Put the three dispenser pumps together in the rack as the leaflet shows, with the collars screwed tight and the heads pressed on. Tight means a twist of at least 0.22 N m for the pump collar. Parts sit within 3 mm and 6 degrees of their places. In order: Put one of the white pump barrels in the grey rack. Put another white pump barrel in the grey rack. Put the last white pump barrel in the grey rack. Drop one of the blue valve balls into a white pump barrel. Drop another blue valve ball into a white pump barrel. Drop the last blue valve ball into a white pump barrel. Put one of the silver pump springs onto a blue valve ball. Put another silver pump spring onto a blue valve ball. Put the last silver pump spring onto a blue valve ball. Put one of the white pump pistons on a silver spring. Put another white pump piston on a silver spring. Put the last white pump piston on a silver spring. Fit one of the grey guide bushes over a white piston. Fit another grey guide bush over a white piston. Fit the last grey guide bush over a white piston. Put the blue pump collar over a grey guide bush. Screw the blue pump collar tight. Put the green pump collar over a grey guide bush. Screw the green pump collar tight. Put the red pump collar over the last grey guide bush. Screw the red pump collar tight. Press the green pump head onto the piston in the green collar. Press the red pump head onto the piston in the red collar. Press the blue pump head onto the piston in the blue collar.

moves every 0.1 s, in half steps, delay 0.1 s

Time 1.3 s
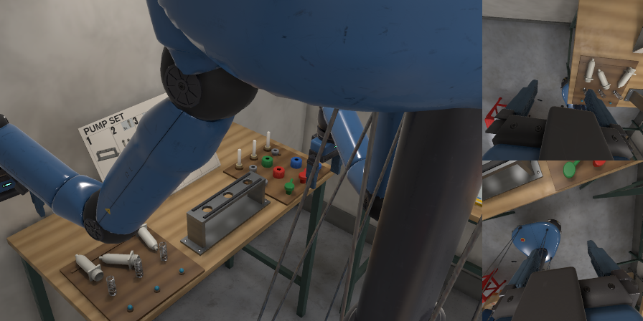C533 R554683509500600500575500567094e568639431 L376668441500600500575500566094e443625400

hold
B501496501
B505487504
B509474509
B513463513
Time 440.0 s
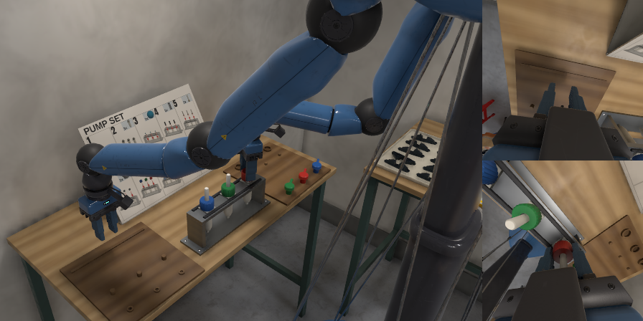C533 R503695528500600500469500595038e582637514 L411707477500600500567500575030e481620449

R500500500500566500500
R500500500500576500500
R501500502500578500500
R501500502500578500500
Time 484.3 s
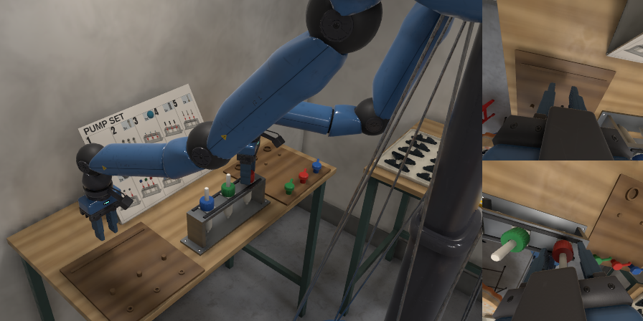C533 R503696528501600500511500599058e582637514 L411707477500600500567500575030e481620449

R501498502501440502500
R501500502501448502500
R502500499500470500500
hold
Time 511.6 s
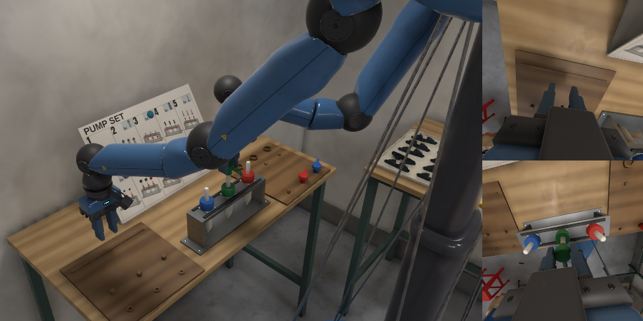C533 R489678512501600500566500575030e568632511 L411707477500600500567500575030e481620449

R503508500
R502508499
R502508499
R500508500
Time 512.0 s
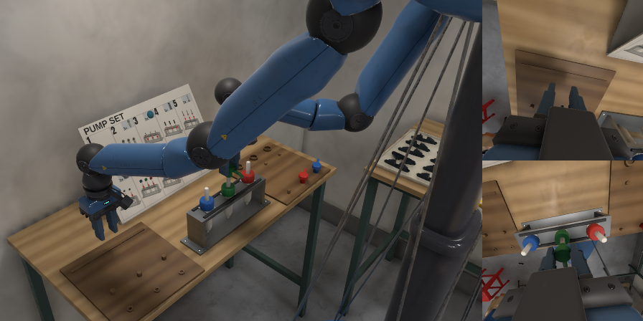C533 R489680512501600500566500575030e569632511 L411707477500600500567500575030e481620449

R500508500
R500510500
R500512500
R502512499
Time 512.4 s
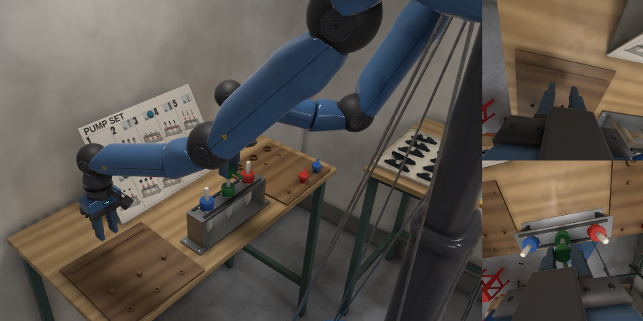C533 R489681512500600500566500575030e569632511 L411707477500600500567500575030e481620449

R500500500
R501498502
hold
hold
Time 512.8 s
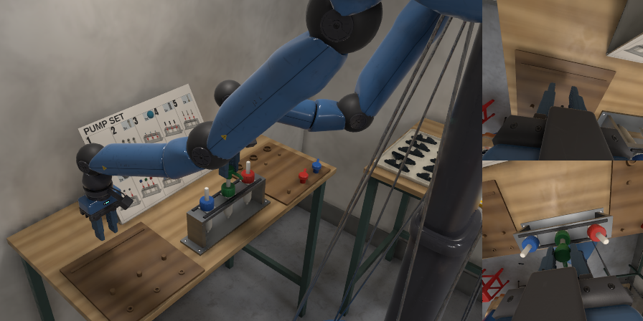C533 R489681512501600500566500575030e569633511 L411707477500600500567500575030e481620449

hold
hold
R502500499
R502506499
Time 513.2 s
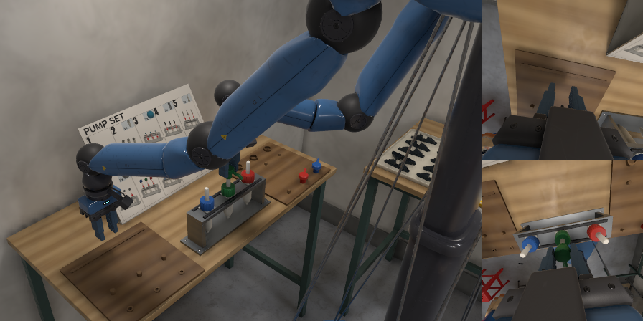C533 R489681512501600500566500575030e569633511 L411707477500600500567500575030e481620449

R500510500
R500516500
R502520499
R503522500
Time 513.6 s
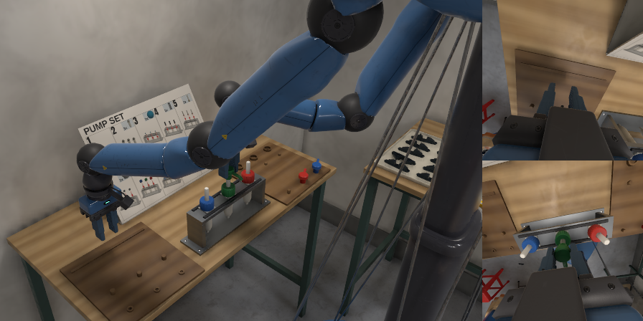C533 R489682512500600500566500575030e569632511 L411707477500600500567500575030e481620449

R503520500
R503522500
R503524500
R503526500
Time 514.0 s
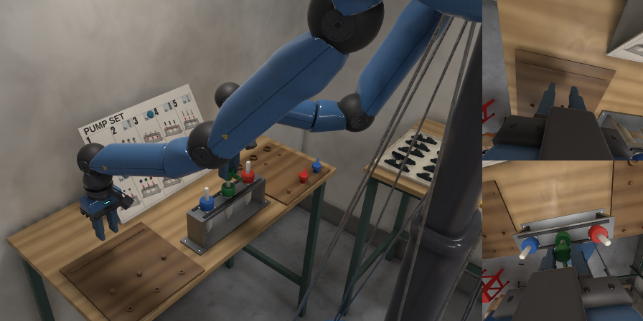C533 R489683512500600500566500575030e569632511 L411707476500600500567500575030e481620449

hold
hold
R503528500
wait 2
R504526499
hold
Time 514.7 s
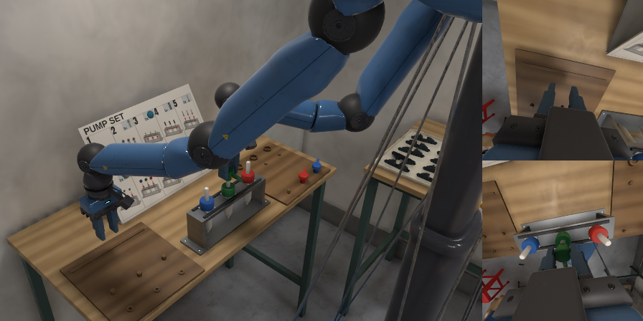C533 R489683512499600500566500575030e569632511 L411707476500600500567500575030e481620449

hold
R497504502500500500500
R500514500499500498500
R502524499
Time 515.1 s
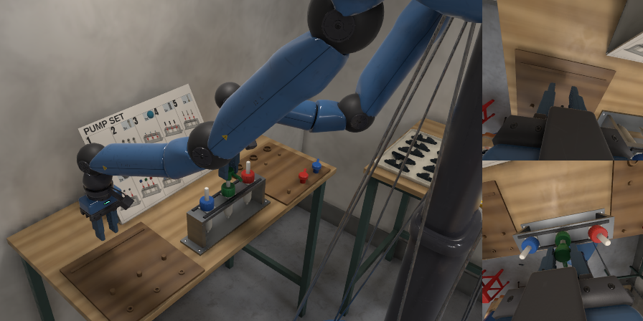C533 R489683512500600500566500575030e568633511 L411707477500600500567500575030e481621449

R500500500500500500500
R503500500
hold
hold
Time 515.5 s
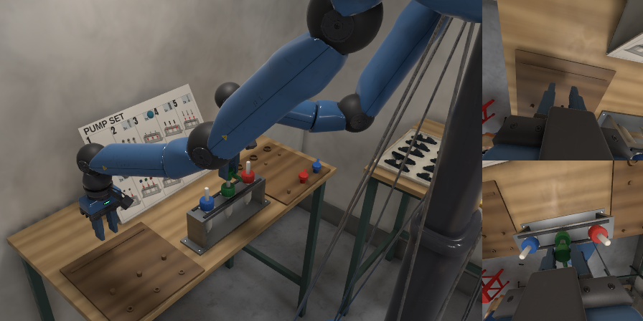C533 R489683512500600500566500575030e569633511 L411707477500600500567500575030e481621449

hold
hold
R502500499
R502498499499500498500
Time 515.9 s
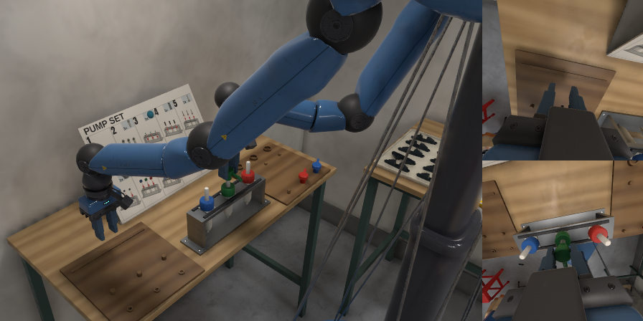C533 R489683512500600500566500575030e569633511 L411707477500600500567500575030e481620449

hold
R500496500
hold
R501496502
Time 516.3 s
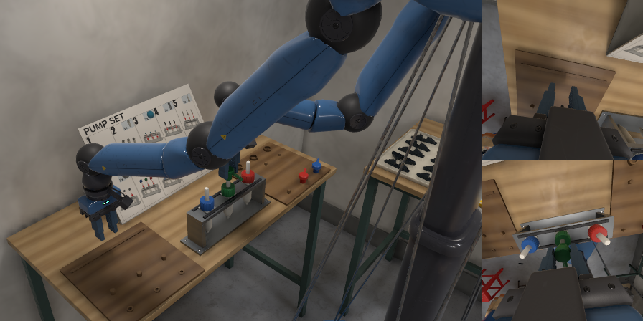C533 R489682512501600500566500575030e569633511 L411707477500600500567500575030e481620449

hold
hold
R502502499
hold
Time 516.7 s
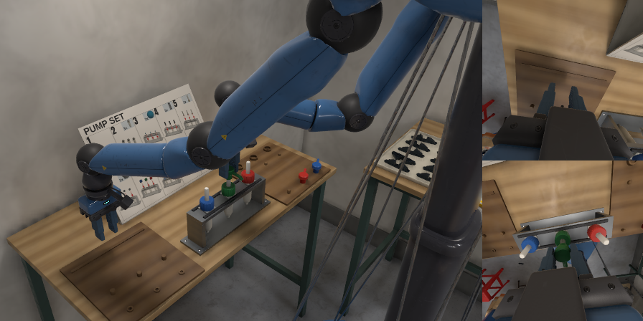C533 R489682512501600500566500575030e569633511 L411707477500600500567500575030e481620449

R502502499
R502502499500500500518
hold
hold
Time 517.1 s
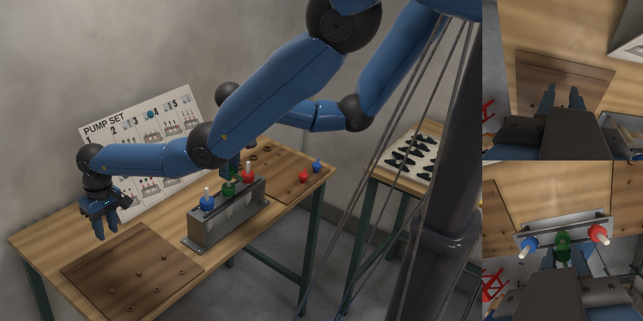C533 R489682512500600500566500575030e569633511 L411707477500600500567500575030e481620449

hold
R500500500
hold
hold
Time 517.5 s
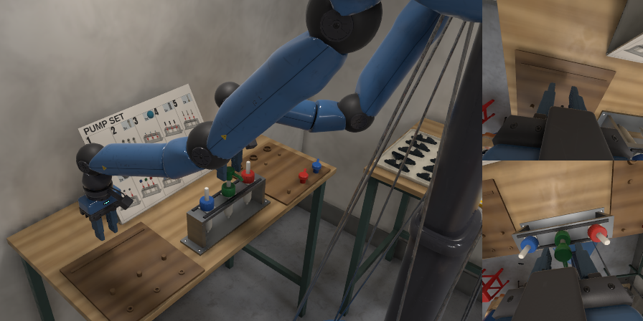C533 R489683512501600500566500575048e569633511 L411707477500600500567500575030e481620449

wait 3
R500488500
R502476503
R504472512500492500500
R508476524500484500500
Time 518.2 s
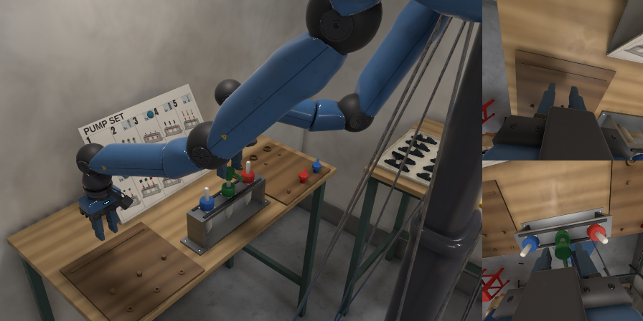C533 R490679513500600500566500576048e569633511 L411707477500600500567500575030e481620449

R513484538500476500500
R517494547500468500500
R518500549500466500500
R521502546500466500500
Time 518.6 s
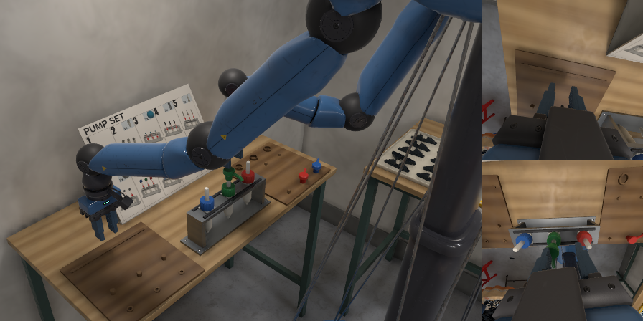C533 R492676521500600499549500587048e571633514 L411707477500600500567500575030e481620449

R529502543500466500500
R537504537502466499500
R540506535502466499500
R539506533500466500500
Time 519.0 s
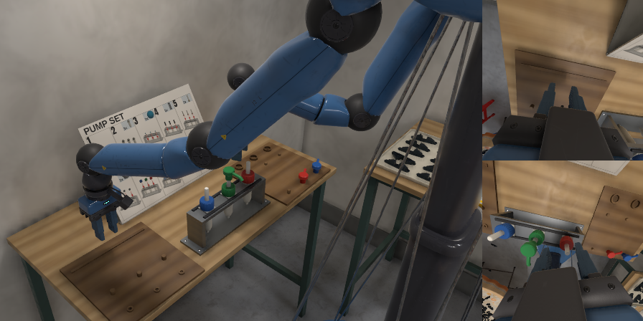C533 R499677530501600500524500597048e577635516 L411707477500600500567500575030e481620449

R542506534500466500500
R540506535500466500500 L500500500
R541510532500466500500
R543516528502466499500
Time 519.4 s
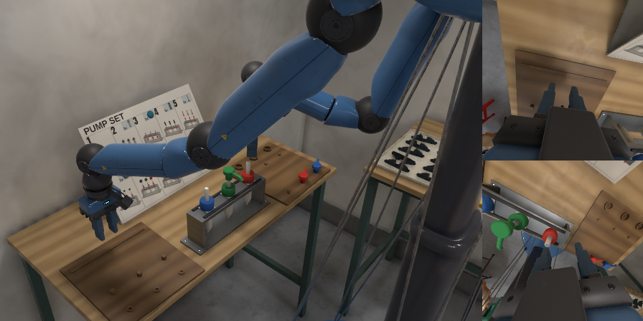C533 R508679538500600499498501600048e584637516 L411707477500600500567500575030e481620449

R540520525502466499500
R541524522500466500500
R540524520501466502500
R541522519501466502500
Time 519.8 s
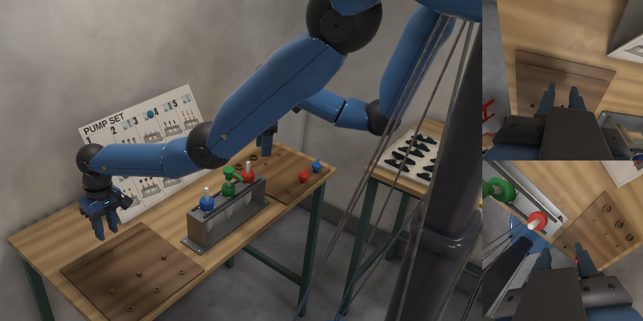C533 R517684543500600500472501596048e591639515 L411707477500600500567500575030e481620449

R543522521500464500500
R544522523502466499500
R544520523502466499500
R544520523500466500500
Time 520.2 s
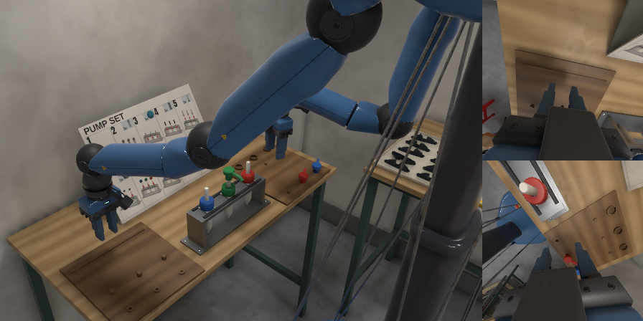C533 R527689548500600500448500585048e598639513 L411707477500600500567500575030e481620449

R542522524500466500500
R541526522500466500500
R539528519502466499500
R536530518502466499500
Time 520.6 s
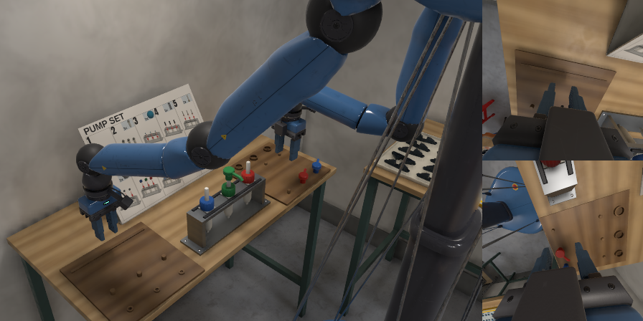C533 R536694553500600500427500569048e603640511 L411707477500600500567500575030e481620449

R537532517500466500500
R539534519500466500500
R539534519500466500500
R537534517500466500500
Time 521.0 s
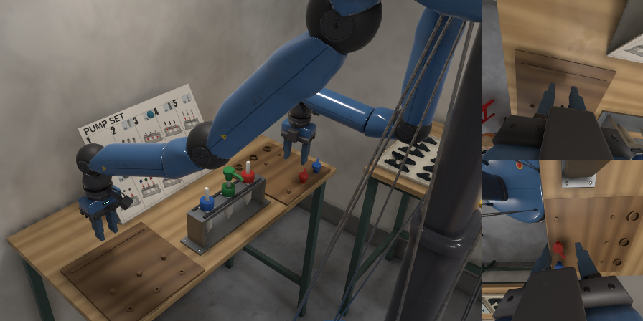C533 R544701557500600500412500547048e607640508 L411707477500600500567500575030e481620449

R533536515503470500500
R528538512503476500500
R518542504500486500500
R507544502500494500500
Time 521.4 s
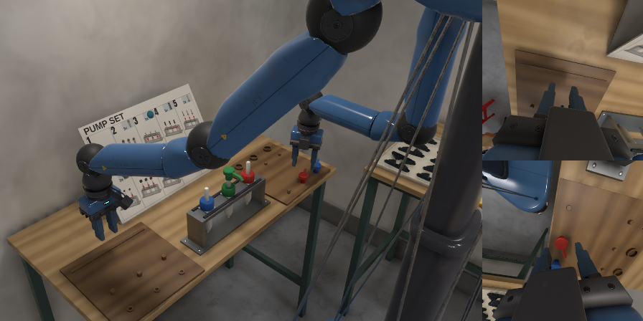C533 R551710560500600500404500528048e608640506 L411707477500600500567500575030e481620449

R501540502
R500534500
R498526501
R498518501
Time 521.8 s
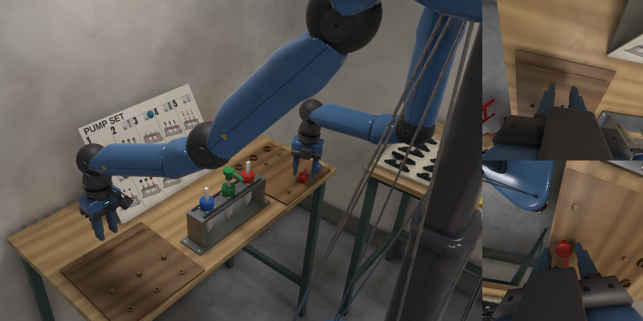C533 R551718560500600500404500526048e607640507 L411707477500600500567500575030e481620449

R500508500
hold
hold
R498500497500500500476
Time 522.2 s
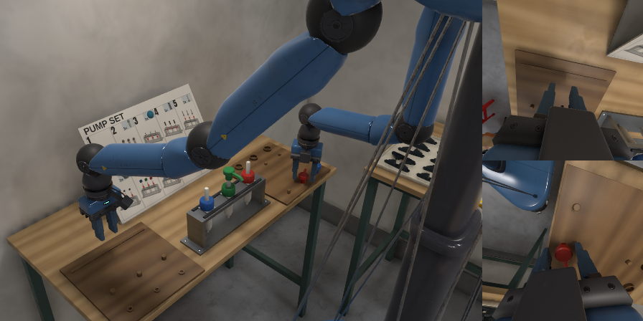C533 R551720561500600500404500527048e607640508 L411707477500600500567500575030e481620449

hold
R497500500
hold
R499500498
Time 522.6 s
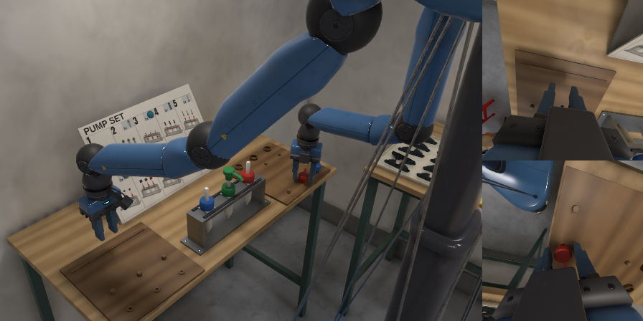C533 R550720560500600500404500527031e606640508 L411707477500600500567500575030e481620449

hold
R502500499
hold
R500500500500500500490
R500500500
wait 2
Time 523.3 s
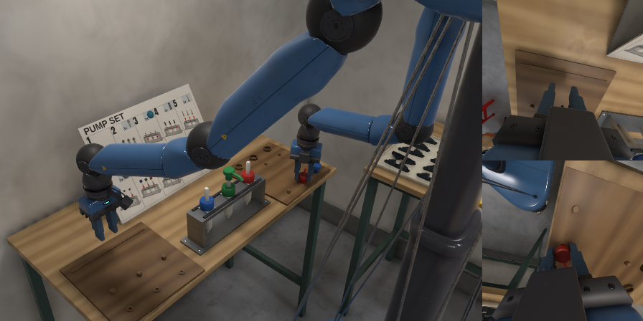C533 R551720560500600500404500527031e607640508 L411707477500600500567500575030e481620449

hold
hold
R501486502
R501472502
R501456502
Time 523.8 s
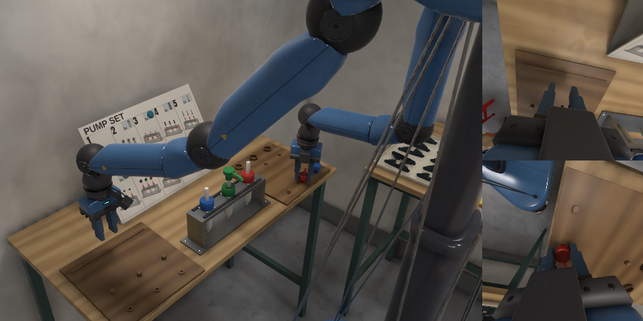C533 R551718560500600500404500527030e607640507 L411707477500600500567500575030e481620449

R499444498500502500500
R492438493500510500500
R485442489499520498500
R478456487499528498500
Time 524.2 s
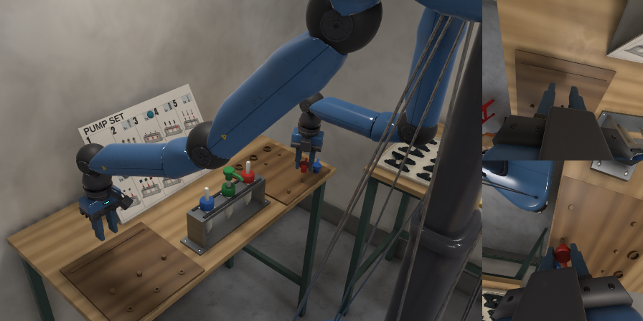C533 R549706559500600501405500532030e608640506 L411707477500600500567500575030e481620449

R472468486500532500500
R471474484500536500500
R471474484498536501500
R471476487498536501500
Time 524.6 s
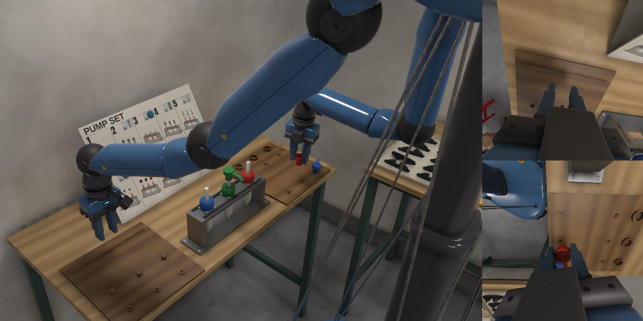C533 R543699556501600501416500555030e607640508 L411707477500600500567500575030e481620449

R471476487500536500500
R469476485500536500500
R471474484500536500500
R471474484500536500500
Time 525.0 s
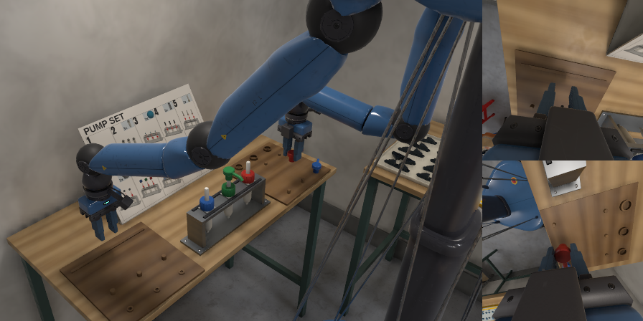C533 R537693553500600501435500576030e603640510 L411707477500600500567500575030e481620449

R471474484498534501500
R469474485498534501500
R471474487500536500500
R473478483500536500500
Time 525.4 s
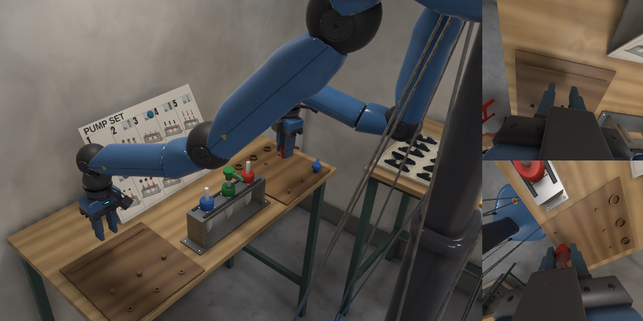C533 R530688550500600500457500590030e599640513 L411707477500600500567500575030e481620449

R471480481500536500500
R470482480499536498500
R469482478498536501500
R469484478498536501500
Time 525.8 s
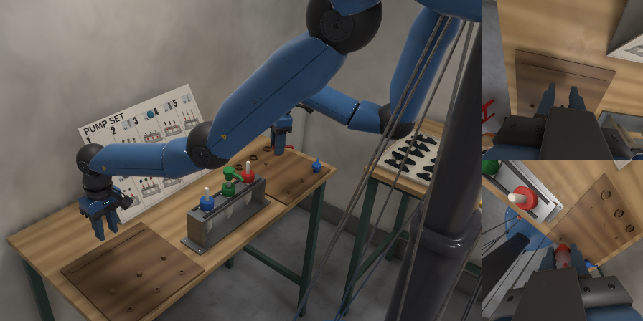C533 R524683545501600500484500599030e595639514 L411707477500600500567500575030e481620449

R469484478500536500500
R470482480500536500500
R472482478500536500500
R470482480498536501500
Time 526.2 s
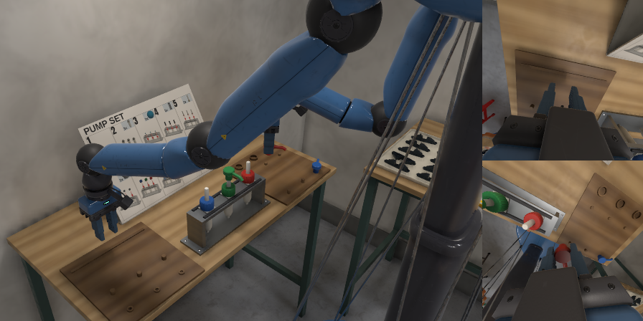C533 R517680541501600500512500599030e590638515 L411707477500600500567500575030e481620449

R470484480498534501500
R470488475500534500500
R474494472500536500500
R476498470500534500500
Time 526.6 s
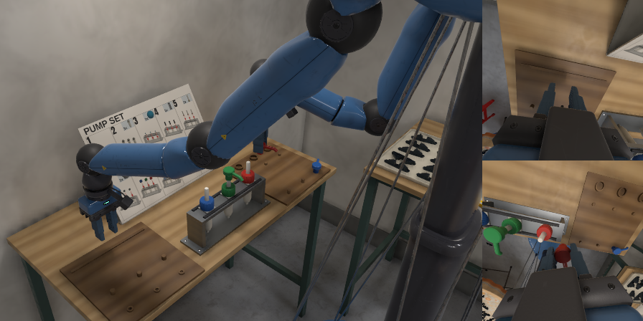C533 R510677535501600500538500592030e585637515 L411707477500600500567500575030e481620449

R478498474500530500500
R482498479498524501500
R483500480498522501500
R487502485500518500500
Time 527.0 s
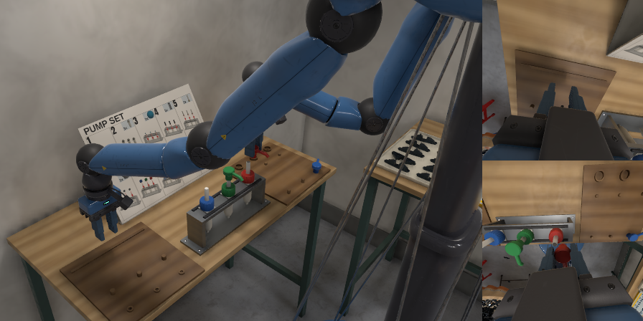C533 R506677530500600499557500582030e582637515 L411707477500600500567500575030e481620449

R489502488500514500500
R493504490500510500500
R495508494500508500500
hold
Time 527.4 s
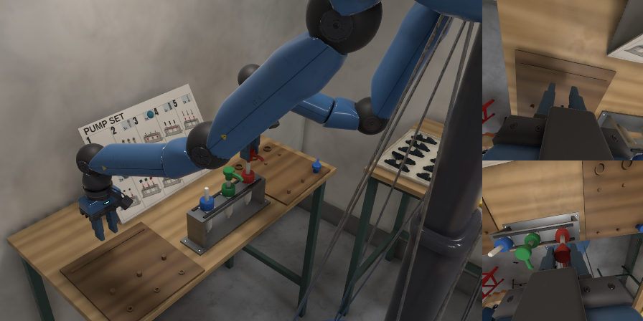C533 R503678528501600500565500576030e580636514 L411707477500600500567500575030e481620449

hold
hold
R500500500
hold
R500500503
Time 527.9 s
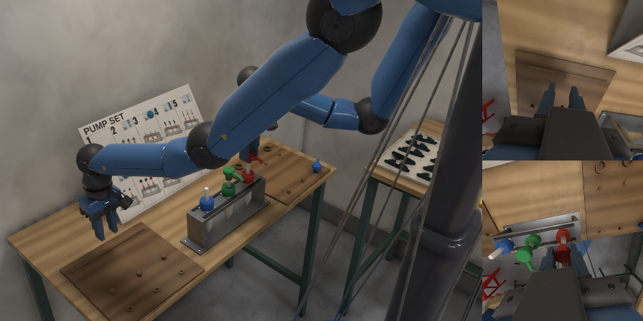C533 R503678527500600499566500575030e580636514 L411707477500600500567500575030e481620449

R499498506
hold
R501502502
hold
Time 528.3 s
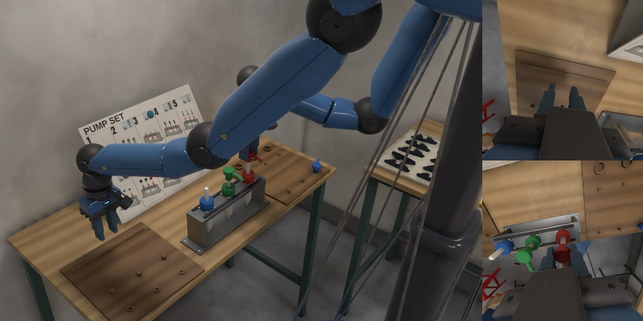C533 R503678528500600499566500575030e580636514 L411707477500600500567500575030e481620449

R501504502
R500504500
R499506498
R499508498
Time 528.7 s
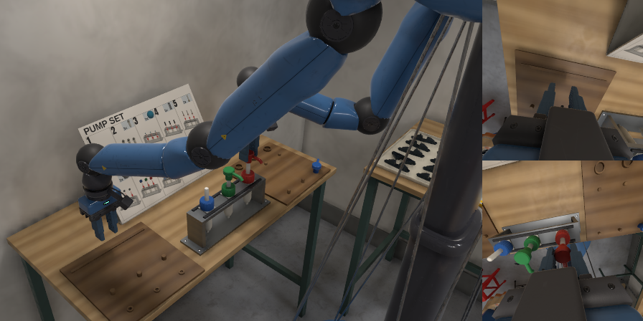C533 R503679528501600499566500575030e580636514 L411707477500600500567500575030e481620449

R500508500
R502508499
R502508499
R501510502
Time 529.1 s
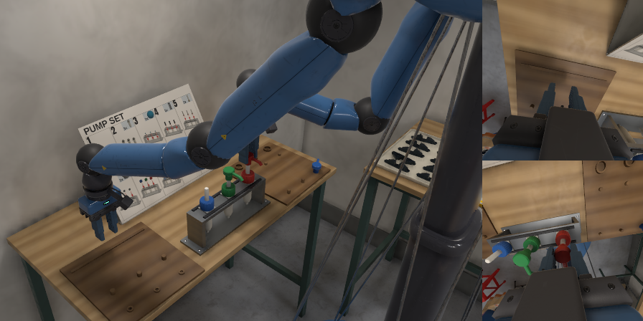C533 R503681528500600499566500575030e580636514 L411707477500600500567500575030e481620449

R501514502
R500514500
R500498500
hold
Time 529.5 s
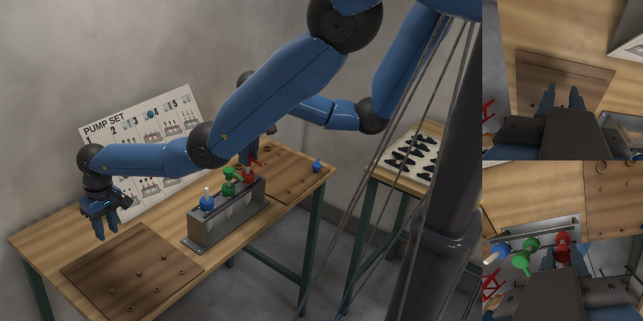C533 R503681528500600499566500575030e580636514 L411707477500600500567500575030e481620449

hold
R500500500
hold
hold
